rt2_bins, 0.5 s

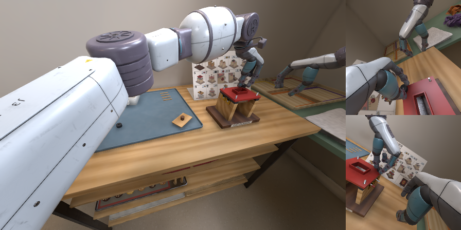R 703 -589 167, 11 5 -99, 99 11 11, 45, tips 22 25 153, 29 90 155, 6 91 154. L 778 -430 170, 0 1 -100, -32 95 0, 2, tips 13 -40 155, 37 -70 155, 9 -55 88. Camera 261 -8 406, 78 -8 -62, -11 -99 0

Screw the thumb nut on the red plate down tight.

0 128 128 128 128 128 128 158 128 128 128 128 128 128 128 128 128 128 128 128 128 128 128 227 135 140 129 120 116 129 128 128 128
